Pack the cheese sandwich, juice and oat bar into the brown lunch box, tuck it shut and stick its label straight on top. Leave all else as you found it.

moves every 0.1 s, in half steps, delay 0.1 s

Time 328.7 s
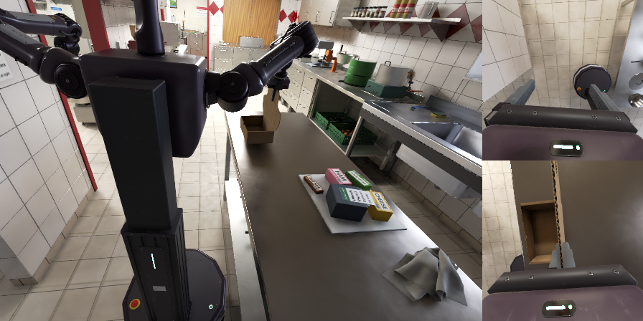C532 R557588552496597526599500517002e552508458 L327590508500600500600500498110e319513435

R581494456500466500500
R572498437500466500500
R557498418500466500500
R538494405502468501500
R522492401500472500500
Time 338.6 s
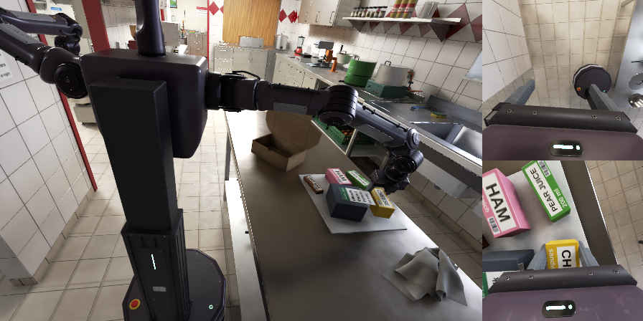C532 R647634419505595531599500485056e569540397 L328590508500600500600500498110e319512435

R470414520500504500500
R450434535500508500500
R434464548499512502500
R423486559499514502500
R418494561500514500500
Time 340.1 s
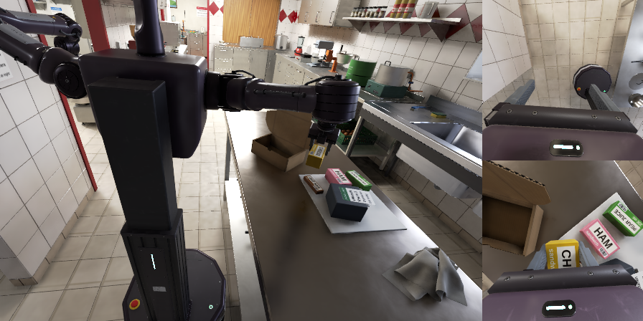C532 R595614462515595526587500451056e557532377 L328590508500600500600500498110e319512435

R449508580502514501500
R450508581502514501500
R450506583500514500500
R447506584500516500500
R444504585501516498500
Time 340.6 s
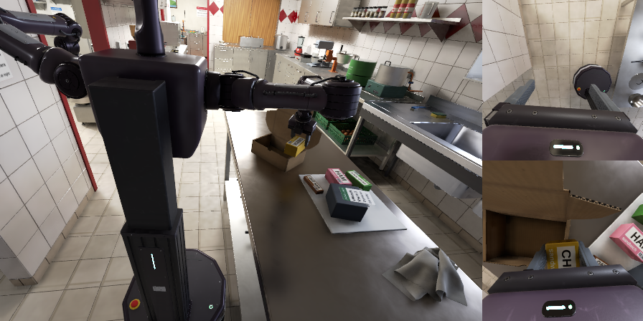C532 R580616485518595524580500440056e568536396 L328590508500600500600500498110e319512435

R443506584501516498500
R446506581502514501500
R450504577502514501500
R460502563501512498500
R473502543501508498500
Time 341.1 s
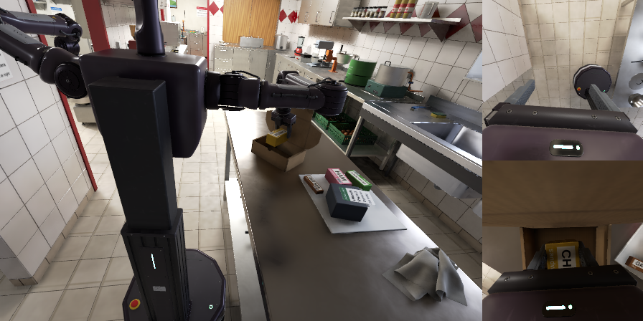C532 R565618508522595522570500429056e573545424 L328590508500600500600500498110e319512435

R484500522
R493498506
hold
hold
hold
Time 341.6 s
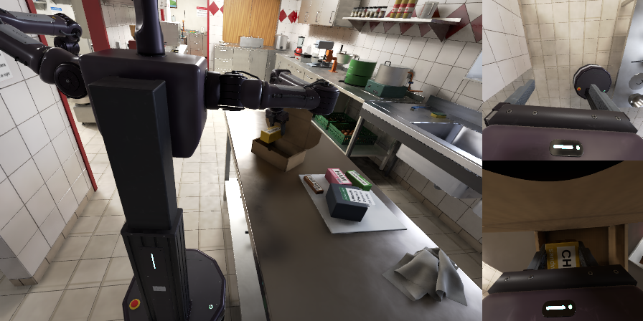C532 R561619515523595521567500426056e572548433 L328590508500600500600500498110e319513435

hold
hold
R501498498
hold
hold
R499500497
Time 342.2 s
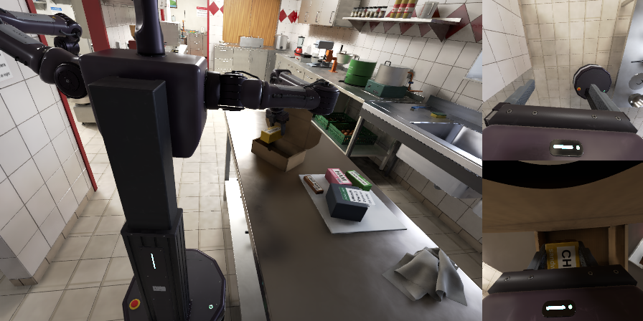C532 R561619515523595521568500426056e572548433 L328590508500600500600500498110e319513435

hold
R501502498500502500500
R505522504
R507546509
R509564510499500502500
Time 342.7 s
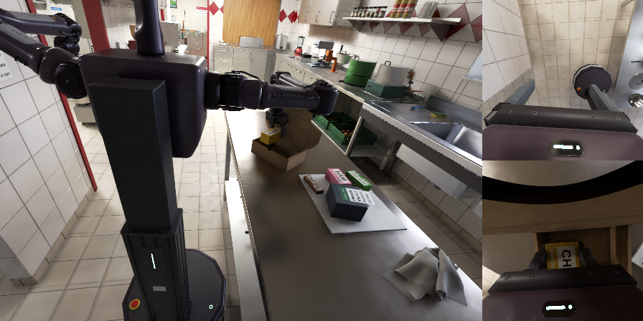C532 R562623516524595521567500426056e572548433 L327590508500600500600500498110e319513435

R508570508e497508518
R505560504
R504544502
R502536496
R500528496
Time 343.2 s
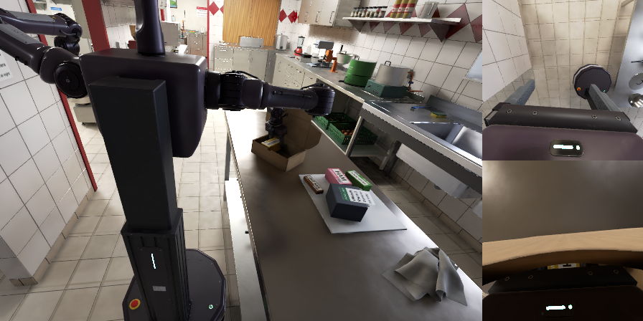C532 R563639518523595521567500426056e571551437 L328590508500600500600500498110e319512435

R499514497
hold
hold
R501500498500500500516
hold
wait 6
